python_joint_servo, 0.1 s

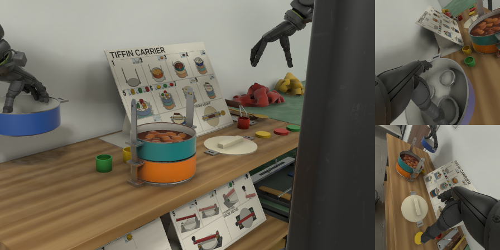R joints 45 44 -53 92 83 -64 -42, 517 -154 242, 0 0 -100, 28 96 0, 81, tips 13 -10 103, 18 89 104, 3 89 105, -11 90 102, -24 88 86. L joints 13 84 -54 85 138 -25 -72, 399 479 161, -1 -5 -100, -88 48 -1, 81, tips 2 24 93, 17 -110 91, 4 -111 90, -10 -111 87, -26 -105 69. Torso joints 938. Base. Camera -537 379 414, 92 -26 -29, -26 -96 3
right.servo_j([0.780, 0.765, -0.925, 1.601, 1.445, -1.109, -0.735])
right.gripper.move(0.081)
right.move_thumb(0.013, -0.010, 0.103)
right.move_index(0.018, 0.089, 0.104)
right.move_middle(0.003, 0.089, 0.105)
right.move_ring(-0.011, 0.090, 0.102)
right.move_little(-0.024, 0.088, 0.086)
left.servo_j([0.228, 1.464, -0.935, 1.479, 2.417, -0.434, -1.249])
left.gripper.move(0.081)
left.move_thumb(0.002, 0.024, 0.093)
left.move_index(0.017, -0.110, 0.091)
left.move_middle(0.004, -0.111, 0.090)
left.move_ring(-0.010, -0.111, 0.087)
left.move_little(-0.026, -0.105, 0.069)
torso.move(0.938)
base.move(0.000, 0.000, 0.000)

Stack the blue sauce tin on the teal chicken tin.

right.servo_j([0.779, 0.766, -0.925, 1.602, 1.445, -1.108, -0.735])
left.servo_j([0.289, 1.492, -0.975, 1.616, 2.203, -0.368, -0.990])
left.move_thumb(0.012, 0.050, 0.064)
left.move_index(0.024, -0.120, 0.082)
left.move_middle(0.004, -0.121, 0.084)
left.move_ring(-0.016, -0.124, 0.075)
left.move_little(-0.026, -0.106, 0.069)
